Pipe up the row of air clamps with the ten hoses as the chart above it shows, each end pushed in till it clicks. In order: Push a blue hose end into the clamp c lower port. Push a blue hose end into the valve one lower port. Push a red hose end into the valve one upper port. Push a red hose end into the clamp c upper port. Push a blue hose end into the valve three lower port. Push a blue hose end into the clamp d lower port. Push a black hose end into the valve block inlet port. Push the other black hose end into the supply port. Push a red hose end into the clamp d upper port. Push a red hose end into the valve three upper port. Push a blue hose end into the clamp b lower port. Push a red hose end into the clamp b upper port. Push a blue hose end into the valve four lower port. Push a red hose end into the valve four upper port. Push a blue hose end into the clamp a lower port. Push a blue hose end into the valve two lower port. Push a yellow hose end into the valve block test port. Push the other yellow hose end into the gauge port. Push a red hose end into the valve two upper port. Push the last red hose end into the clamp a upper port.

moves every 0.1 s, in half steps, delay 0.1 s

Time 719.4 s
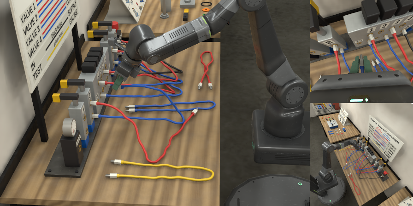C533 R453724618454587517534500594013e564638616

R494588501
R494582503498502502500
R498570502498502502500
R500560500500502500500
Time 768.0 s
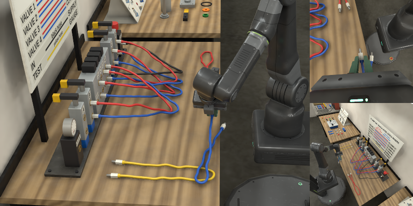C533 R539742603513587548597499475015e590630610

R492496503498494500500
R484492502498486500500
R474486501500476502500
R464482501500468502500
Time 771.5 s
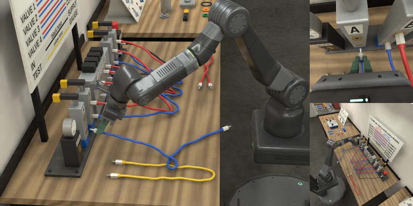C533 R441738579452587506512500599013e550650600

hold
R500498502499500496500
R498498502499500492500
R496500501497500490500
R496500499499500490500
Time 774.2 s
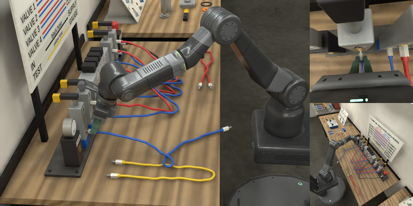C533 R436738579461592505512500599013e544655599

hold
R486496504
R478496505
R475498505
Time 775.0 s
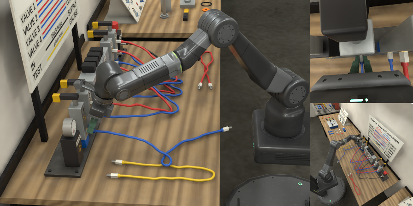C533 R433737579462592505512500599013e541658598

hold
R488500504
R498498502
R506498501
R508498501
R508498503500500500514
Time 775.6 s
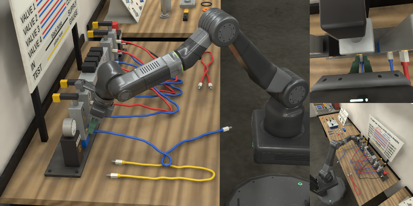C533 R433737579460592505512500599013e542657599

R506496503500500498512
hold
hold
R504496499
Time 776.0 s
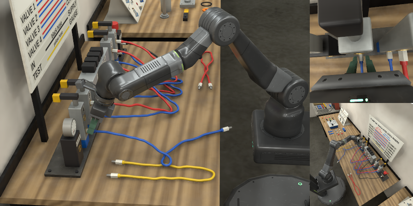C533 R434737579461592505512500599025e543656599

R508488499
R514476500
R522458499500502502500
R532446500500506502503
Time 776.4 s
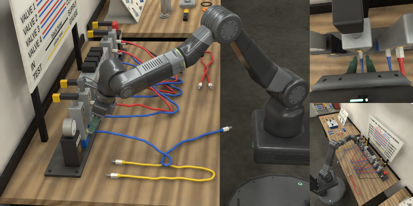C533 R436732579460592505513500599025e546653599

R551436507500518500500
R571436515500530500500
R590446522500544502500
R601462529502556502500
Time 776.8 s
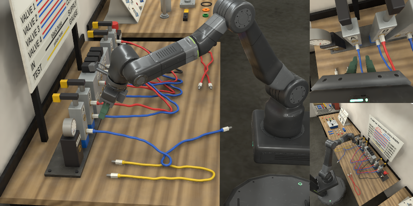C533 R448721581461591511528500596028e554647601

R604476534502562502500
R604484538502562502500
R604490540502562502500
R606494540502564502500
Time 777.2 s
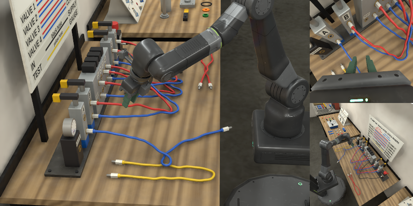C533 R472716589470590530571500570028e572637605

R606498540502564502500
R609498542504564499500
R610500536504564499500
R611500531504564499500
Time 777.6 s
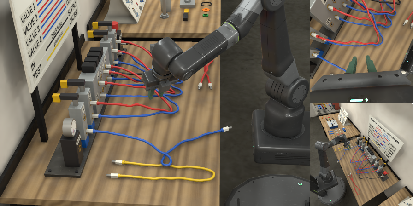C533 R495716598486589543595501530028e581633609

R613504529504564497500
R613508531502564498500
R609518532502562498500
R603530530504560497500
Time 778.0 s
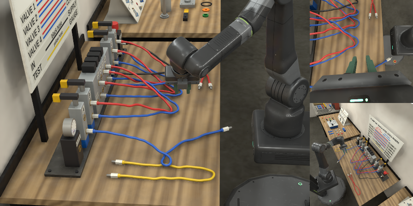C533 R518718604507588546599500484028e590630614

R590548524504554497500
R577560518502544498500
R560560514500534498500
R542552511500524498500
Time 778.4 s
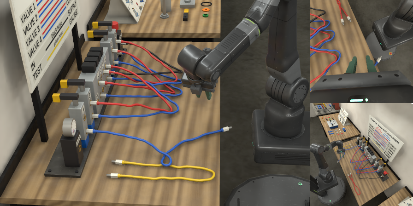C533 R535729609523587543588500453028e592629616

R527538508500516498500
R517526506500510500500
R511514505
R506506501
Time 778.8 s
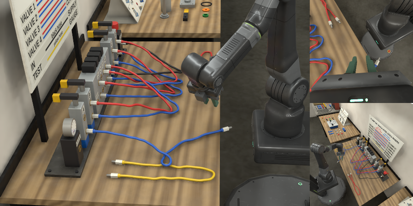C533 R539736610527587541584500446028e591629615

hold
hold
R500500502
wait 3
R500500500
hold
hold
R500500502
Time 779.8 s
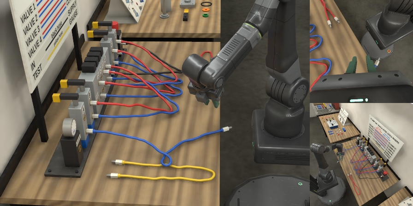C533 R539736610527587541584500446028e591629615

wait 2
R507498493497504496507
R516498484495506495500
R524500470491510491500
R531500458488512489500
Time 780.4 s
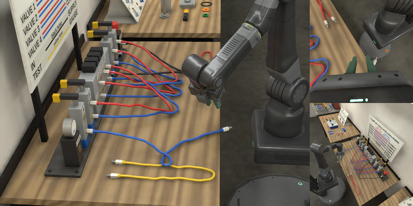C533 R542736606532588537581495442035e591629615

R532502453487514490500
R530504456487514490500
R522504467491510493500
R515504480493506495500
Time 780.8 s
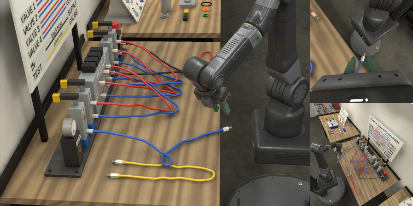C533 R548737598540588527576485436035e591629614

R509502491496504497500
hold
R502500500
R502500502
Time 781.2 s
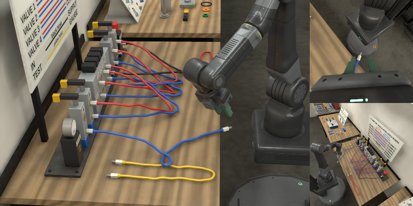C533 R549737596542587524574482435035e590630614

hold
hold
R492506497501498504493
R479514493503494508500
R466526488506490511500
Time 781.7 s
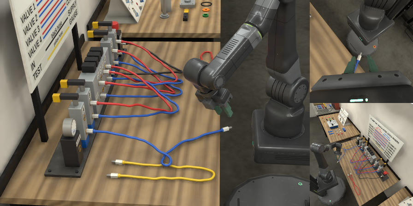C533 R548738595540588525575484436035e589630612

R458534486508486517500
R453538484507486519500
R456538488504486518500
R469538494504492512500
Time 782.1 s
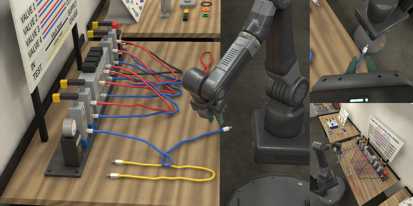C533 R539745592527590533582496443028e583633605

R488538498501496506500
R498532500
R502522502
R502512502500500500500
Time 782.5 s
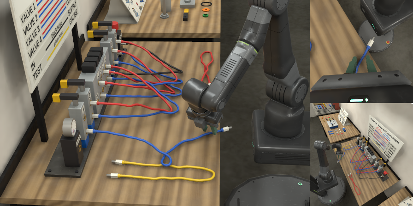C533 R536753591523591534584500445028e580635601

hold
hold
R500498502500500500472
hold
hold
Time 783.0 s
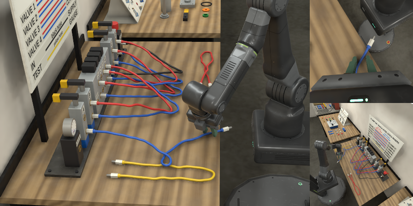C533 R536754591523591535584499445028e579635601

hold
hold
hold
hold
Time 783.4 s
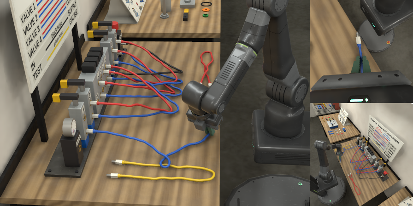C533 R536754591523591535584500445007e579635601

hold
R502486502
R499474506500498500500
R483468522500494500500
R467474539500488500500
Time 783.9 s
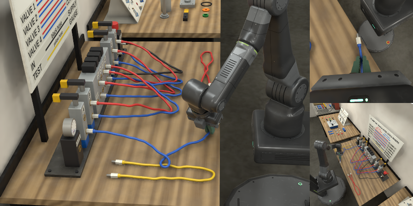C533 R536751592523591535584500446007e581634604

R462496549500486500500
R466520547500488500500
R478530531500492500500
R492526513
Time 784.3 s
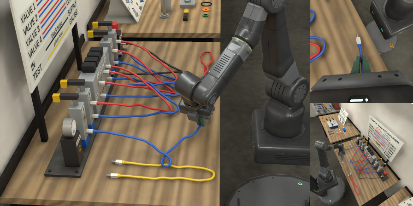C533 R528751601520591536588499453007e577635605

R500516502
hold
hold
hold
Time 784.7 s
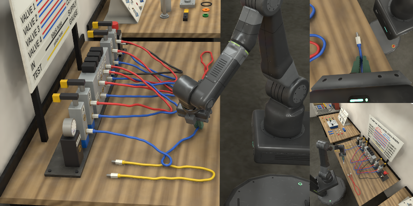C533 R527754602520591537589499454007e575636604

R500500502500500500515
hold
hold
hold
hold
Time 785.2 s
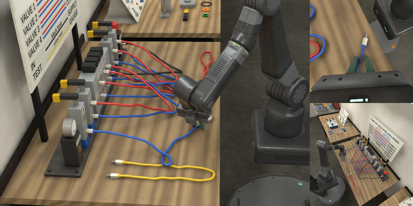C533 R527754602520591537589499454022e575636604

hold
R502494502
R502484500
R502470500
R504456499
